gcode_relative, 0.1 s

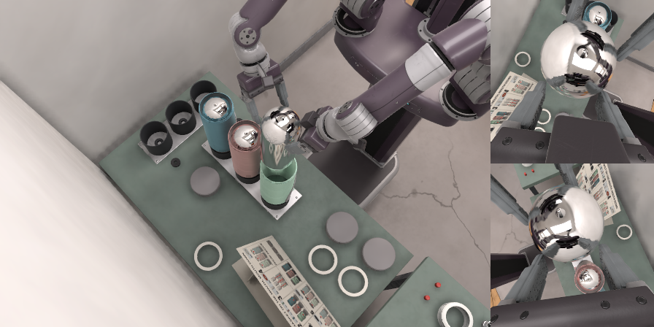R 470 -139 655, 11 47 -87, 98 -22 1, 75. L 469 -37 652, 12 -46 -88, -97 -25 -1, 75. Base. Camera 829 188 1574, -22 -27 -94, -71 70 -4

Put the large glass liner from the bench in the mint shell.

T1 G91 G1 X0.0 Y0.0 Z0.0 A0.0 B0.0 C0.0 S71.6
T2 G91 G1 X0.0 Y0.0 Z0.0 A0.0 B0.0 C0.0 S71.7
